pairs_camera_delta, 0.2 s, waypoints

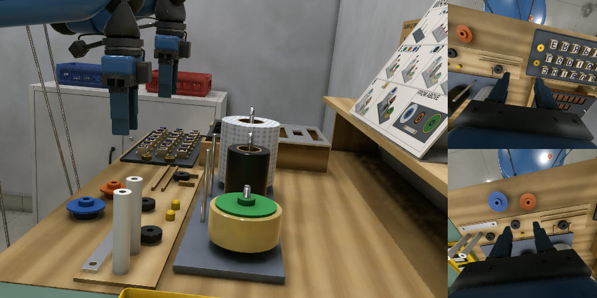R -177 -42 759, -3 97 23, 7 -23 97, 44. L -129 -134 974, -8 97 25, 7 -24 97, 52. Base. Camera 303, 8 -97 -24

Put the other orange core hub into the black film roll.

R: position x=-24 y=+42 z=+31 rotation rx=+0.4 ry=-0.3 rz=+1.4 | L: position x=-41 y=+9 z=+33 rotation rx=+1.5 ry=+0.0 rz=+0.1 | base forward=+0 left=+0 turn_left=+0.0
